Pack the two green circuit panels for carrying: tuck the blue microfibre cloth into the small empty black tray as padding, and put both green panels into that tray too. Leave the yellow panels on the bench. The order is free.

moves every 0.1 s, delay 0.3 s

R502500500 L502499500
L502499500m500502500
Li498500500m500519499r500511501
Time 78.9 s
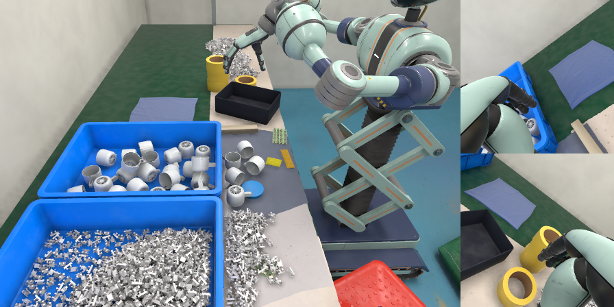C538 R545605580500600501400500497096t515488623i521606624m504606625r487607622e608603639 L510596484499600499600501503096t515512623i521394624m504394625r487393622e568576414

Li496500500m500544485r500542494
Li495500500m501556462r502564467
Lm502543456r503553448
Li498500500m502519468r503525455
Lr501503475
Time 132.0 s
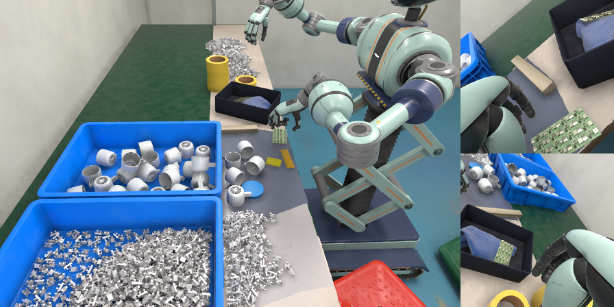C538 R530606587500600500432500427045t515516624i521577625m504577626r488577622e605603638 L547652481499600501599501484043t515493619i515413619m506457574r490460566e579605394

L494517514
L495521513
L498519507
L501516502
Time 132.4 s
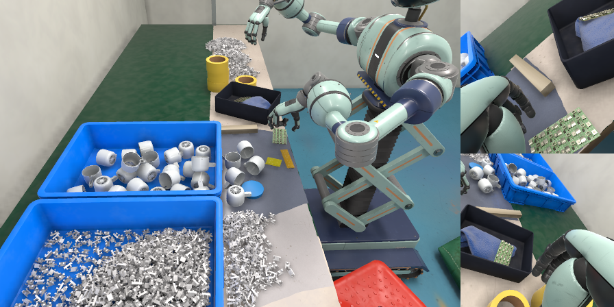C538 R530606587500600500432500427045t515516624i521577625m504577626r488577622e605603638 L547655483501600500599499484043t515493619i515413619m506457574r490460566e578605395

L502513500
L502508500
L501503500
L502502500500500499500
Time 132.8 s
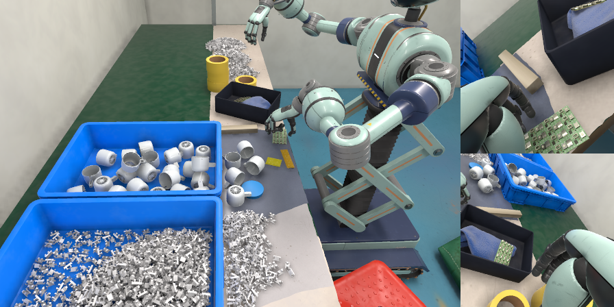C538 R530606587500600500432500427045t515516624i521577625m504577626r488577622e605603638 L545662485501600500599499484043t515493619i515413619m506457574r490460566e577610399

hold
L502503500t500499497i500502497
L501505500t500495492i500505492
L500507500
L501508500t501495493i501506493
L500507500t500500502i501505496
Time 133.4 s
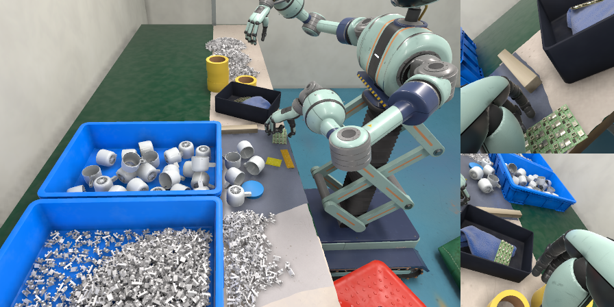C538 R530606587500600500432500427045t515516624i521577625m504577626r488577622e605603638 L545663485500600500599500484042t515492618i515414618m506457574r490460566e578612399

Li501506497
L499504500i501505499
Lt499499502i500504500
L500502499t499495499i500501500
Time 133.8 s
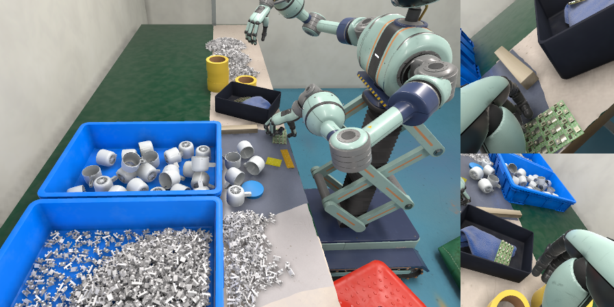C538 R530606587500600500432500427045t515516624i521577625m504577626r488577622e605603638 L546666485501600500599499484036t516490611i515420609m506457574r490460566e578613399

L501496499t499491498i500502500m500500499
L501490499t500488498i501503499m500500497r500500497
L500486500e497491501
L499482500t500492497i500503500m500500497e496488501
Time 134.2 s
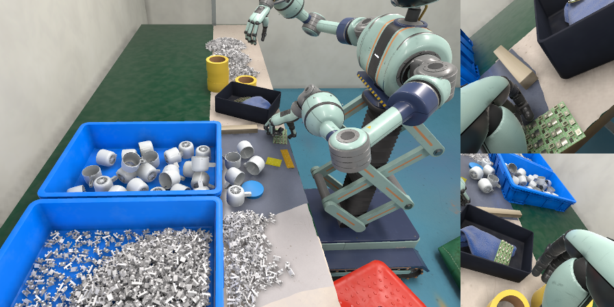C538 R530606587500600500432500427045t515516624i521577625m504577626r488577622e605603638 L545666486501600500599499484037t516494614i516426607m506457574r490460566e578613399

L500468503500501500500t500496496i500503500m500500497r500500497e494482501
L499452506501502500500t500497496i500503500m500500497e493476502
L498443510502503500500t500503496i500501501m500500504r500500504e491469506
L497446512501503499500t500501497i500503501e490472509
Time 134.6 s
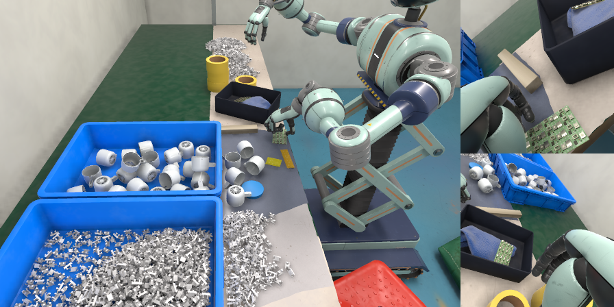C538 R529606587500600500432500427045t515516624i521577625m504577626r488577622e605603638 L545661485501600500599499484025t516483612i517429606m506456571r490460563e577610399

L498467508t501499498i500504501
L500488503t501495499i500505500
Li501505500
Lt501496500i501505500
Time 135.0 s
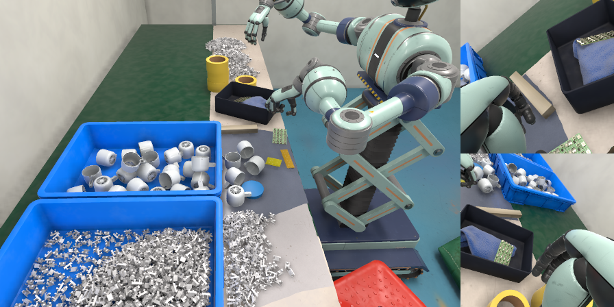C538 R530606587500600500432500427045t515516624i521577625m504577626r488577622e605603638 L544643488501600502598499482023t516482607i517431607m506457572r490460563e573598401

R502500500 L501499500t501495500i501505500
R502500500 Li500505500
Lt500495500i500505500
Lt500495500i500505500
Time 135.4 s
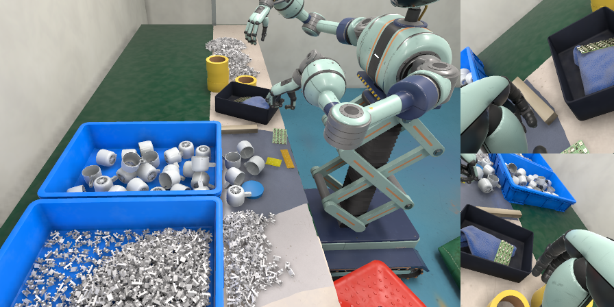C538 R530606587500600500432500427045t515516624i521577625m504577626r488577622e605603638 L543638490502600502598498481015t517477606i518438608m506457574r490460566e573597402

Lt500495500i500505500
Lt500495500i500505500
Lt500495500i500504500
Lt500495500
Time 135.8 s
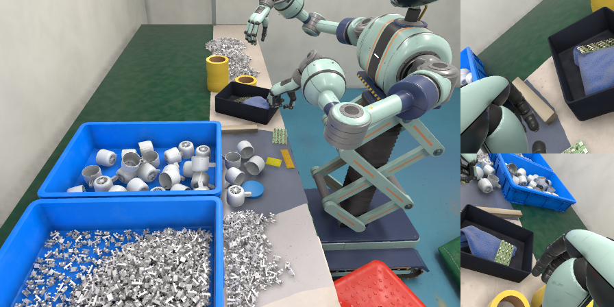C538 R530606587500600500432500427045t515516624i521577625m504577626r488577622e605603638 L543638490502600502598498481007t517471606i518443608m506456574r490460566e573597401

L502500500t500497500i499495500
L503511496t500502500i499490500
L504526492499498501500t500507500i498487499
L504535489t500510500i499488500
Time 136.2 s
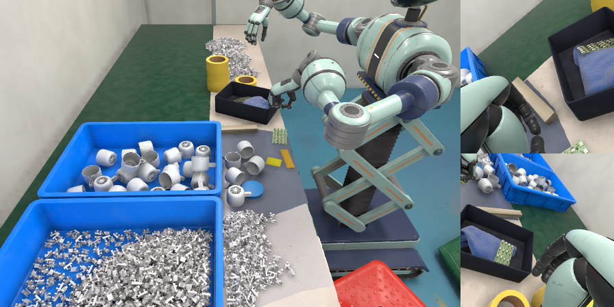C538 R530606587500600500432500427045t515516624i521577625m504577626r488577622e605603638 L543638490502600502598498481000t517466606i519448608m506456574r490460566e573597401

L504536488500498501500t500511501i499489500
L504534489500498501500t499511500i499489500
L503531492499498501500t498511501i498489500e507516495
L502525496t498510503i498491503e504512498
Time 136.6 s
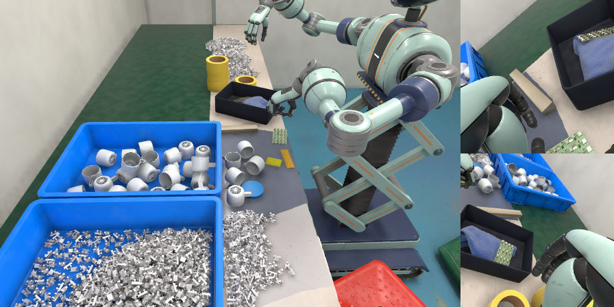C538 R530606587500600500432500427045t515516624i521577625m504577626r488577622e605603638 L544647487501600501598499482009t517470606i518435608m506456574r490460566e575602399

L502520498e503510499
L502517499
L501514500t500501500
L501509501
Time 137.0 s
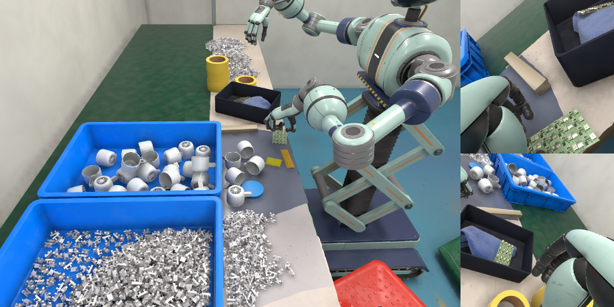C538 R530606587500600500432500427045t515516624i521577625m504577626r488577622e605603638 L545660483500600500599500484029t516484608i516422609m506456574r490460566e578609397

L501503501
Li500499500
hold
Lt500498499i500500499
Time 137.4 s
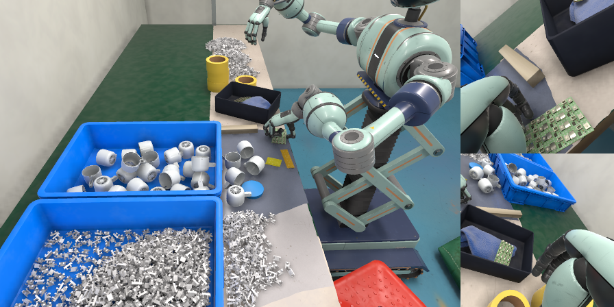C538 R530606587500600500432500427045t515516624i521577625m504577626r488577622e605603638 L545665483500600500599500485033t515487609i515420610m506456574r490460566e579612396

L502502500t501495497i501504498
L502504500i501505498
Lt501496498i501505499
Lt500500501i500501500
Lt499498501i500504500m500500498r500500498
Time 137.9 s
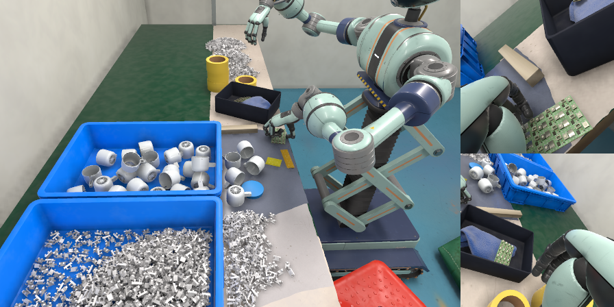C538 R530606587500600500432500427045t515516624i521577625m504577626r488577622e605603638 L545666483500600500599500484030t516484607i516422608m506456574r490460566e579612396

Lm500500497r500500497
L502498500t500496499i501505499m500500497
L502493500t501495499i501505499m500500497r500500497
L499488501
L495484502t500494499i500506499m500500497r500500497
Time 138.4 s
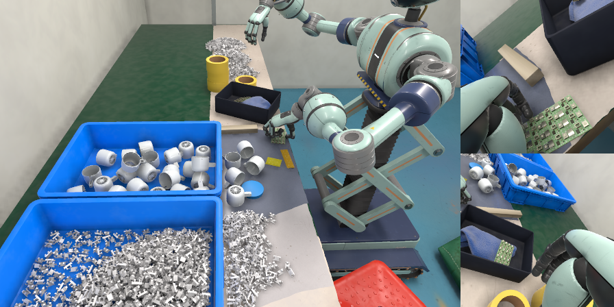C538 R530606587500600500432500427045t515516624i521577625m504577626r488577622e605603638 L545666483500600500599500484029t516484607i516422608m506456572r490460564e579613396

L490481502
L486479503t500493498i501507498m500500497r500499497
L489484502
Li501508498m500500497r500499497
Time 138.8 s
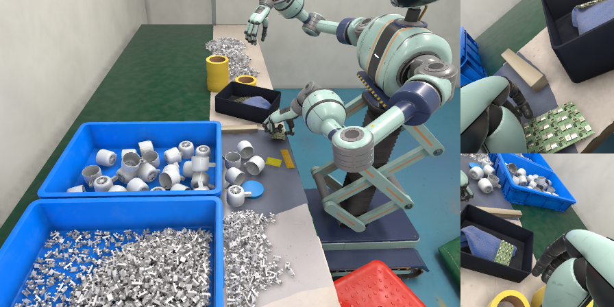C538 R530606587500600500432500427045t515516624i521577625m504577626r488577622e605603638 L544662483500600500599500484029t516483607i516422608m506456570r490460561e579611397

L501498500
Lm500500497r500499498
L501498500
L499486500503502500500e501490496
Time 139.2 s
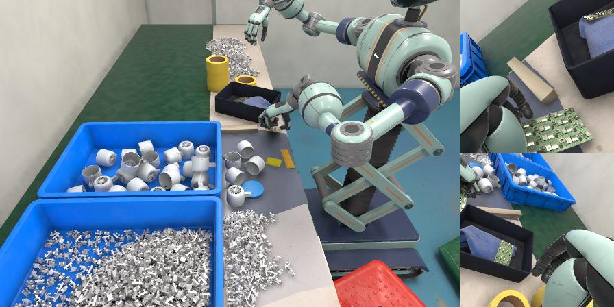C538 R530606587500600500432500427045t515516624i521577625m504577626r488577622e605603638 L539656484500600500599500484029t517483607i516422608m506456566r490458558e577607398

L497470501505505499500m500499499r500499499e503484490
L496459501506507498500e504481489
L496457503507508498500e503481493
L494459510507508498500e499484498
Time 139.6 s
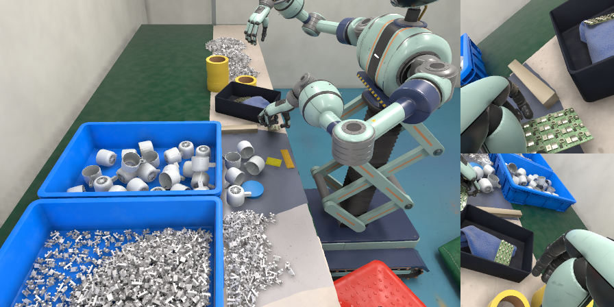C538 R530606587500600500432500427045t515516624i521577625m504577626r488577622e605603638 L539653484500600502598500483029t517483607i516422608m506456564r490458556e577606397

L493464519507508497500
L491473531507507498500
L490485541505506498500
L491494547504504499500
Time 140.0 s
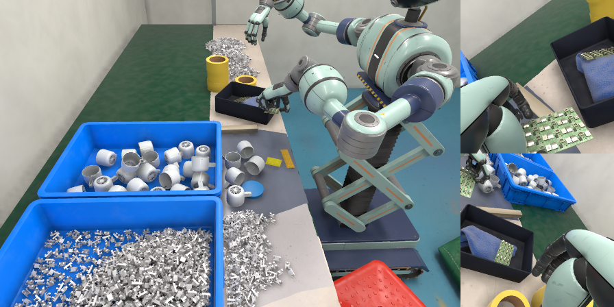C538 R530606587500600500432500427045t515516624i521577625m504577626r488577622e605604638 L536636487504599511596499472029t517483607i516422608m506455563r490457556e579597393

L491497548503503499500
L491499548503503500500e481505542
L491500548503503500500e484504541
L491501548504504500500e486504543
